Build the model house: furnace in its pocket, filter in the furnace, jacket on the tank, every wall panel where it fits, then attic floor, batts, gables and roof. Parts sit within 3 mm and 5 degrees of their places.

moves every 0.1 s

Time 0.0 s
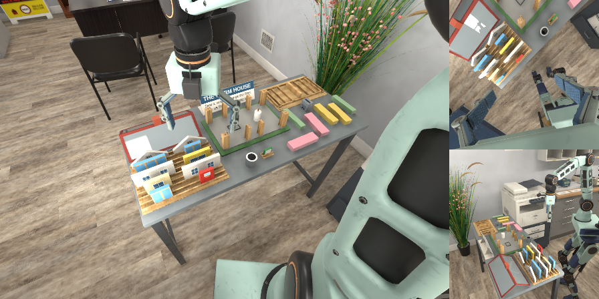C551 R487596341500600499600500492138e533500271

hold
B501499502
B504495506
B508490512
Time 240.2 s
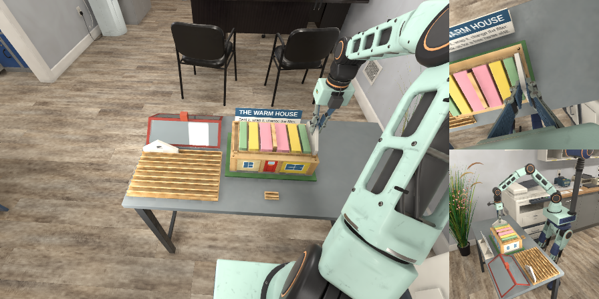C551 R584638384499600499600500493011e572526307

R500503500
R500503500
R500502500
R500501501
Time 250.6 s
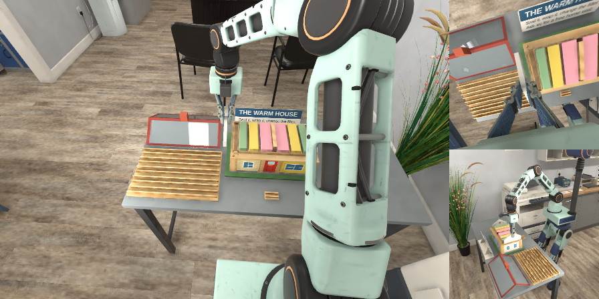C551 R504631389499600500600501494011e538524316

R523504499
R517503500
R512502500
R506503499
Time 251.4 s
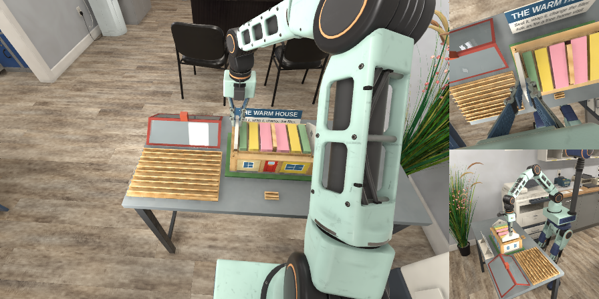C551 R513634389500600499600500494011e542524315

R500503500
hold
hold
R500500499
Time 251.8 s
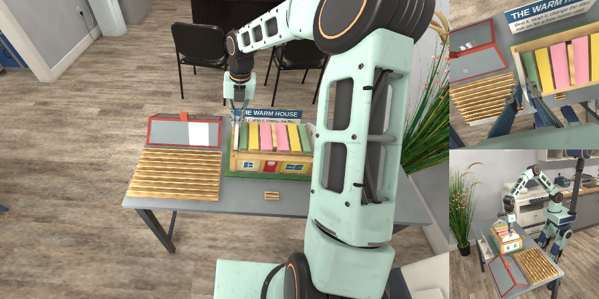C551 R513635389499600500600501494011e542524315

hold
hold
R500501500
R500501499
R500502499
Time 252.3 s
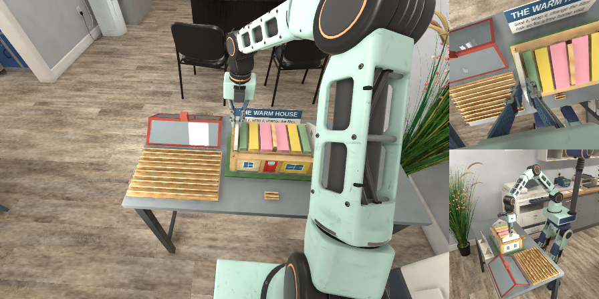C551 R513635388499600500600501494011e542524315

hold
R499502500
hold
R500501500
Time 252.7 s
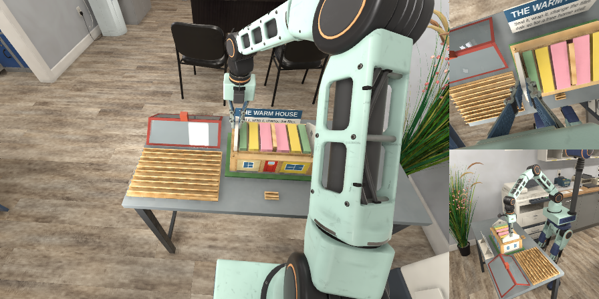C551 R513636388499600500600501494011e541524315

hold
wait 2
R501500500
hold
hold
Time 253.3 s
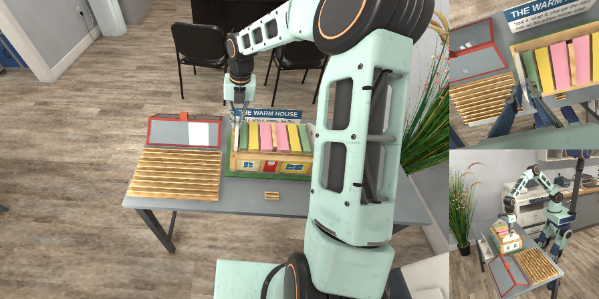C551 R513636388499600500600501494011e542524315

R500501501
R500502501
R500502500
R500502500
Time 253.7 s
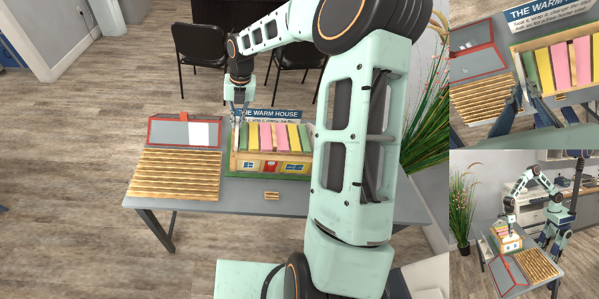C551 R513637388499600500600501494011e542524316

hold
hold
hold
R500500500499501500500
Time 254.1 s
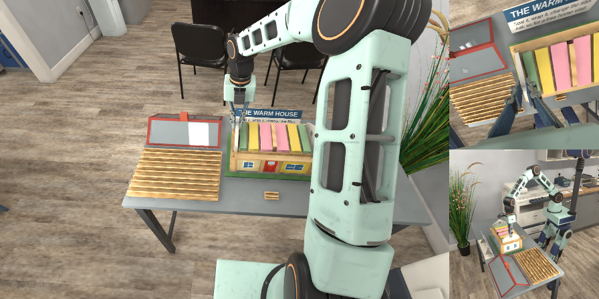C551 R513637388499600500600501493011e542525316

R500501500
R499503500
R499503500
R500503500
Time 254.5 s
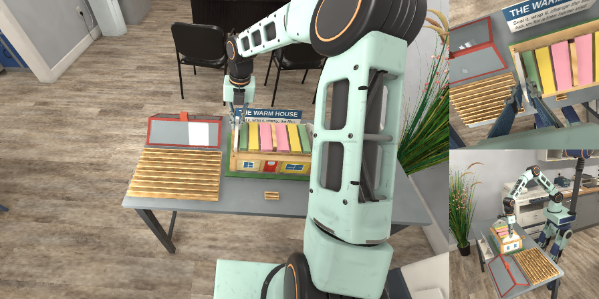C551 R513638389499600499600500493011e541525317

R500503500
R500503499
R500502499
hold
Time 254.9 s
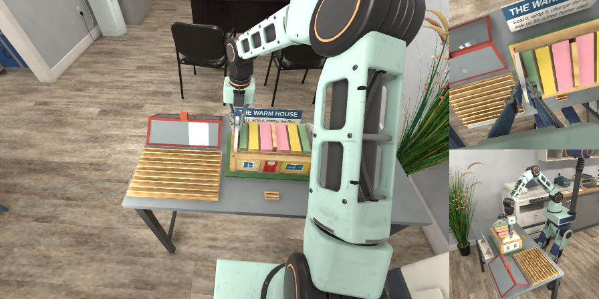C551 R513639388499600499600500493011e541526317

R500501500
hold
hold
R500500500500500500537
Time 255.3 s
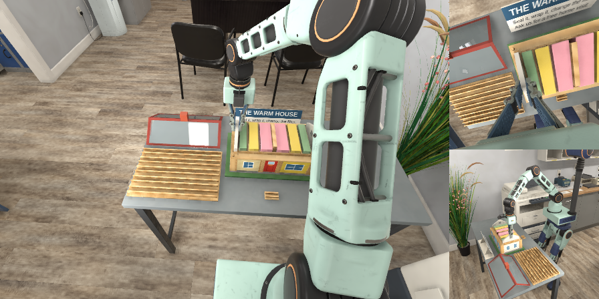C551 R513640388500600500600500493011e541526317

hold
hold
hold
hold
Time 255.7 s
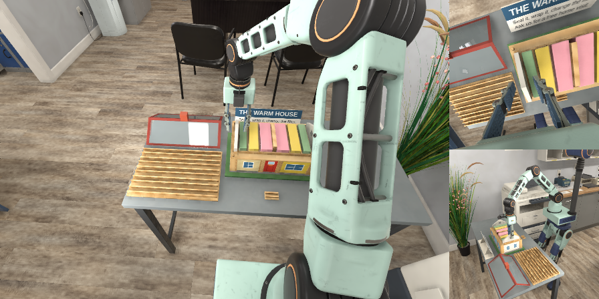C551 R513640388500600500600500493048e541526317

hold
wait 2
R500493500
R501486501
R501480501
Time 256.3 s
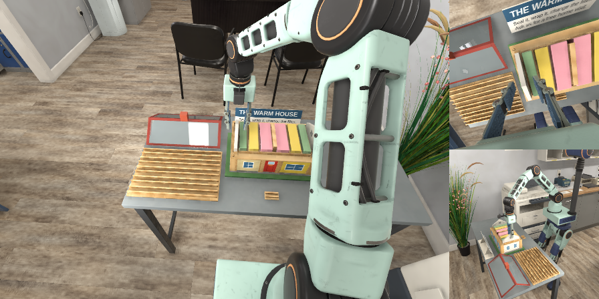C551 R513636388500600500600500493048e541524316

R499478501
R495481502
R491489503
R483498507502500499500
